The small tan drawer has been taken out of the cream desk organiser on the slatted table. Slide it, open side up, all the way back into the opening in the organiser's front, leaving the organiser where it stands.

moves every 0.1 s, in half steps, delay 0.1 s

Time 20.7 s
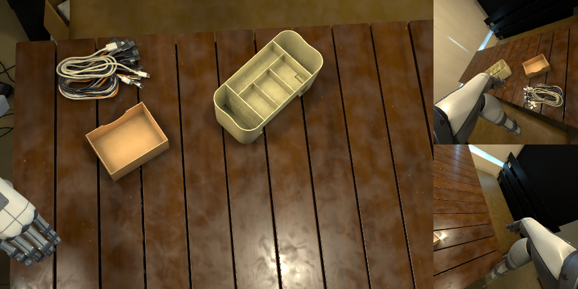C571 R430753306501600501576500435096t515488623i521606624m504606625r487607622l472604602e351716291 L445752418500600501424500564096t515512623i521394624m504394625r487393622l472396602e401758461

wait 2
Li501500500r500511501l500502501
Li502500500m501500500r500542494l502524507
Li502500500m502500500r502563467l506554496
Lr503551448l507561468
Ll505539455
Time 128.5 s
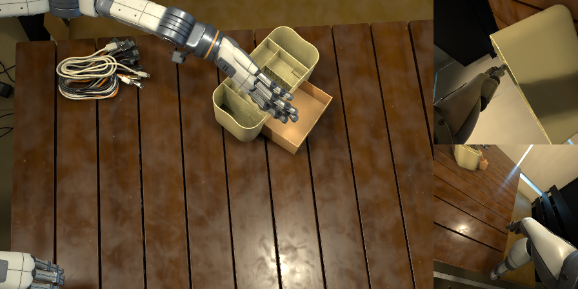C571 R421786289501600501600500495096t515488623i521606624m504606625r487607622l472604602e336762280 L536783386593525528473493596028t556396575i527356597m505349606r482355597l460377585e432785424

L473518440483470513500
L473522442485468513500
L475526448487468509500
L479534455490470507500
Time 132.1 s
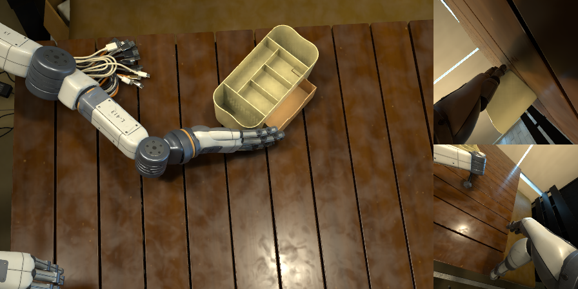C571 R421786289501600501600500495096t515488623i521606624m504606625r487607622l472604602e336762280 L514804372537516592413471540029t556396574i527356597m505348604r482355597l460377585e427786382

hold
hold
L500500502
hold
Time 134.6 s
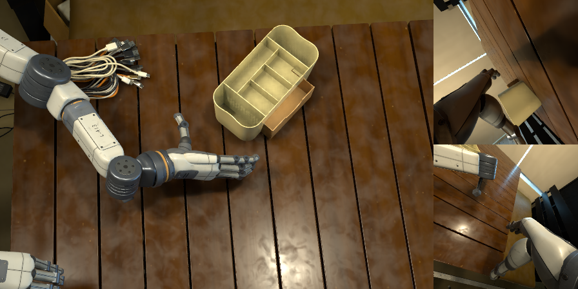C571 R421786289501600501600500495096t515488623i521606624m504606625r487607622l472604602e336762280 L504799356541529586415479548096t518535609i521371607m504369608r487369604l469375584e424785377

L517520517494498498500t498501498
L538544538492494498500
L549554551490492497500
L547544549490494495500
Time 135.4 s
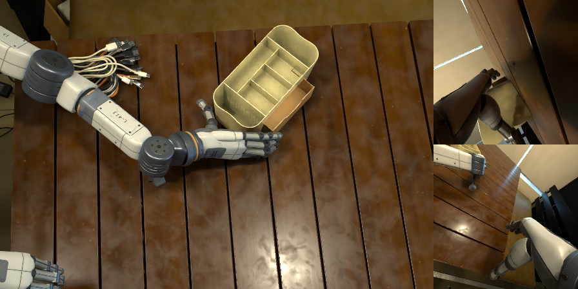C571 R421786289501600501600499495096t515488623i521606624m504606625r487607622l472604602e336762280 L517811369537536586411486544096t516536606i521371607m504370608r487369604l469375583e426784379

hold
L500500500
hold
hold
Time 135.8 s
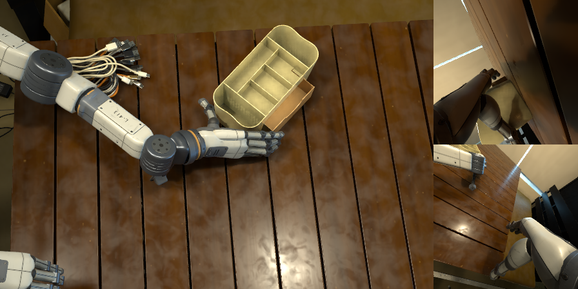C571 R421786289501600501600500495096t515488623i521606624m504606625r487607622l472604602e336762280 L517811369537536586412486545096t516536606i521371607m504370608r487369604l469375583e426783378

L498498506506500502500
L497494510512498503500t500496504i500504504m500504504r500504504l501503504
L495494510516498503500t500497502i500501501m500501500
L492492506516502505500t500497503i500504504m500504504r500504504
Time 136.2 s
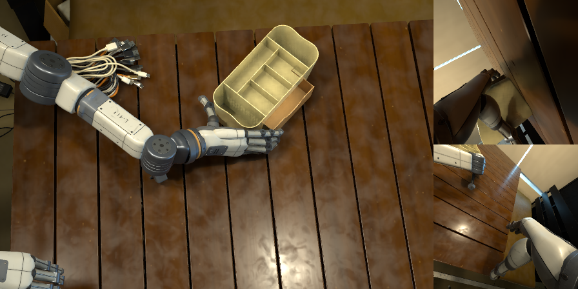C571 R421786289501600501600500495096t515488623i521606624m504606625r487607622l472604602e336762280 L517810371536531588411482543096t515535608i521372608m504372610r487371606l470376585e425782378

L494496502512502505500t500497503i500504503m500505504r500506504l502504505
L496500500508500502500i500504504r500505504
L496498496t500497503i500504504m500505504l501503503
Lt500497502i500503503
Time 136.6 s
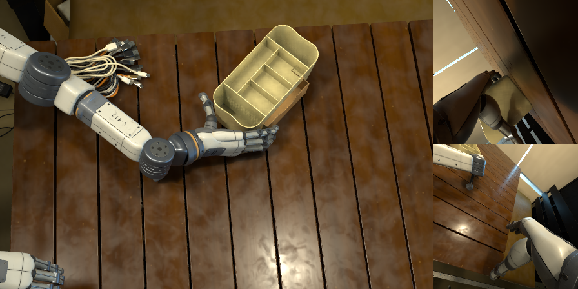C571 R421786289501600501600499495096t515488623i521606624m504606625r487607622l472604602e336762280 L515809371536525590412476542096t515531611i521376612m504377614r487377611l471381590e425782377

Lt500497502i500503502
Lt500499500i500502501
Lt500497502i500504502m500502501r500507505l500506505
Lt500496502i500504502m500503501
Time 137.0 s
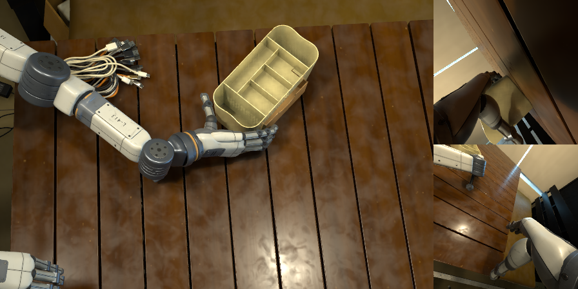C571 R421786289501600501600500495096t515488623i521606624m504606625r487607622l472604602e336762280 L515809371536525590412476542096t516529613i521379614m504379616r487378612l471382591e425782377

hold
Lt500497502i500503502l500502502
Lt500497501i500503502m500502501r500502501l500502502
Lt500497501i500504502r500502501
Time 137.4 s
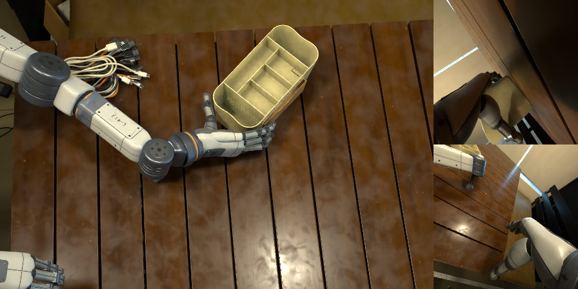C571 R421786289501600501600500495096t515488623i521606624m504606625r487607622l472604602e336762280 L515809371536525590412477542096t516523616i521383617m504382617r487385617l471388596e425782377

Lt500496501i500504502m500503502r500503502l500503502
Lt500497501i500504502m500503502r500503502
Lt500497502i500503502m500503502l500502502
Lt500498502i500503502m500503502r500502501l500502501
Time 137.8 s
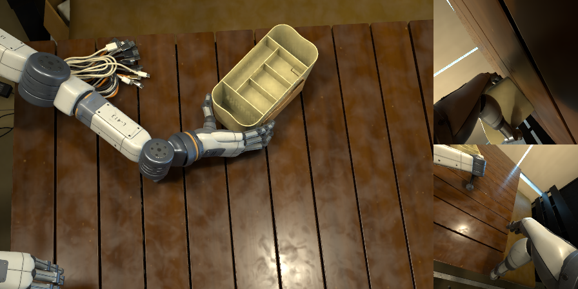C571 R421786289501600501600500495096t515488623i521606624m504606625r487607622l472604602e336762280 L515809371536525590412477542096t516519618i521387619m504385619r488388619l471391599e425782377

Lt500497502i500503502r500502501l501502502
Li500503502m500502502r500503501l500502502
Lt500496502i500503502m500503502r500503502l500502502
Li500504502r500503502l500503502
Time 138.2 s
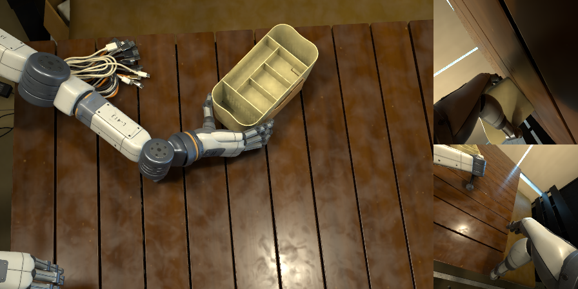C571 R421786289501600501600499495096t515488623i521606624m504606625r487607622l472604602e336762280 L515809371536525590412477542096t515516620i521389621m504388622r488391620l472393601e425782377

Lt500496501i500504502m500503501r500503501l500502501
Lt500495501i500505502m500503501r500503500l500502501
hold
Lm500502501r500501500
Li500505502
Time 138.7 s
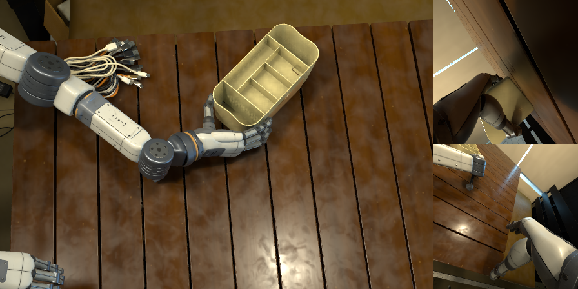C571 R421786289501600501600499495096t515488623i521606624m504606625r487607622l472604602e336762280 L515809371536525590412477542096t516513621i521391622m504393624r488395621l472397603e425782377

hold
Lr500501500l500501501
Lt499497501i500506502
L500502498500502500500t499496501
L500502494500504500500m500501500l500499499
L500502492500506500500t500495502m500501501l501500500
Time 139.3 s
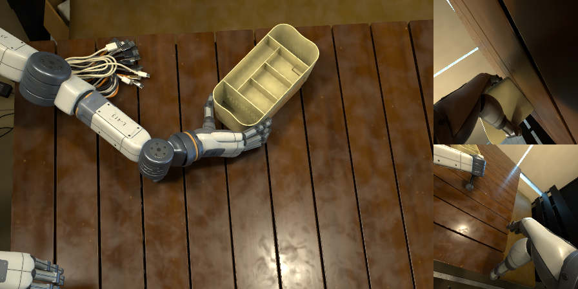C571 R421786289501600501600499495096t515488623i521606624m504606625r487607622l472604602e336762280 L515809371537525589413477543096t515514621i521391622m504393624r488396621l471397603e425783377

L500500492500508500500l501501501
L500500492500506500500
L500500494500506500500t500492502i500505502m500502500r500501500
L500500494t500491502i501506503m500503501r500503500l500497498
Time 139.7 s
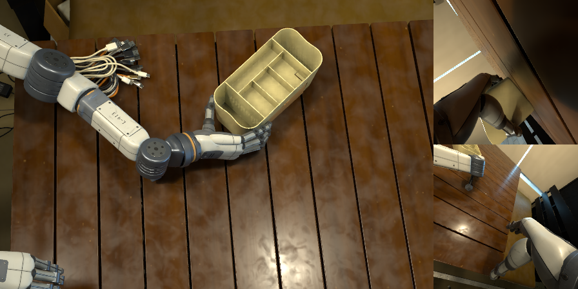C571 R421786289501600501600499495096t515488623i521606624m504606625r487607622l472604602e336762280 L516809369541525588415477547096t515514622i521392622m504394625r488396621l472398604e426786381

Li500508503r500502501
Lt499494502r500503501
Li500508503l500498499
Lt500494501i500505502m500501500r500501500
Lt500496501i500501500r500499500l500501500
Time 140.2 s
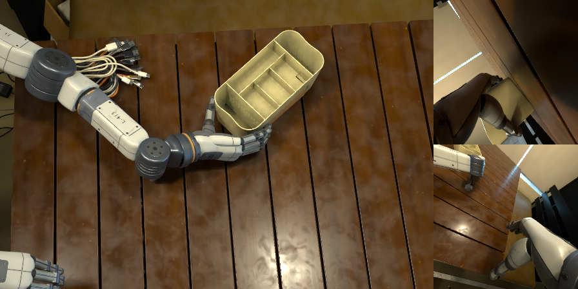C571 R421786289501600501600500495096t515488623i521606624m504606625r487607622l472604602e336762280 L516809369542525587415477548096t515515622i521391623m504395626r488398622l472394601e426787381

Lt500499500i500498499m500498500r500498500l500501500
Lt500503499i500497498m500496499r500496500l500498498
Lt500506497i500494497m500494498r500494498l500494496
Lt500512493i500488491m500486490r500482489l499487490
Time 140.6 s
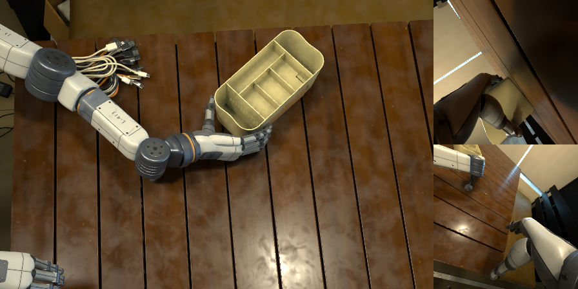C571 R421786289501600501600500495096t515488623i521606624m504606625r487607622l472604602e336762280 L516809369542525587415477548096t515516621i521389621m504392625r488394622l472394600e426787381

Lt500517488i500483486m500478483r500479486l498486488
Lt498514489m500482486r500484489l498489490
Lt500508493r500492494l498492491
Lr500495495
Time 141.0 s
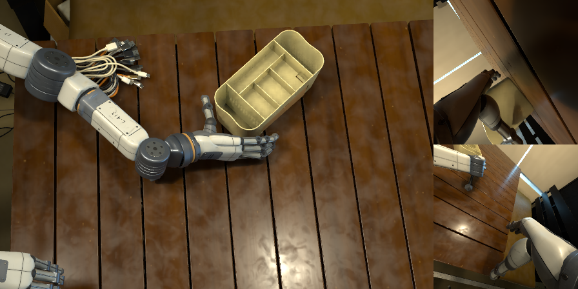C571 R421786289501600501600500495096t515488623i521606624m504606625r487607622l472604602e336762280 L516809369542525587415477548096t514533610i521372608m504371609r488373608l470378588e426787381

Lt501502497
hold
L498500498
L489498487
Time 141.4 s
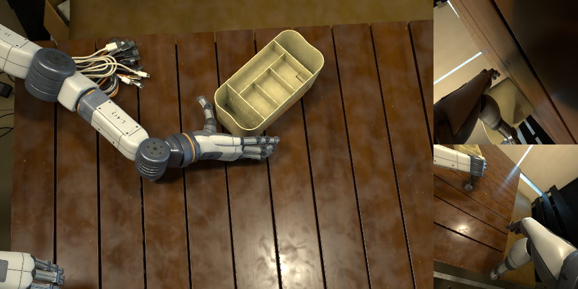C571 R421786289501600501600500495096t515488623i521606624m504606625r487607622l472604602e336762280 L516809369542525587415477548096t515536606i521371607m504370608r488369604l470377586e426787381

L476494473
L459480454
L443464441
L433452440
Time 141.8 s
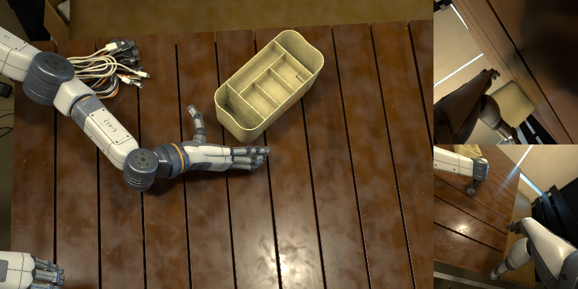C571 R421786289501600501600500495096t515488623i521606624m504606625r487607622l472604602e336762280 L509806361543525587415477548096t515536606i521371607m504370608r488369604l470377586e425788380

L433450448
L440454458
L453462473
L475480487
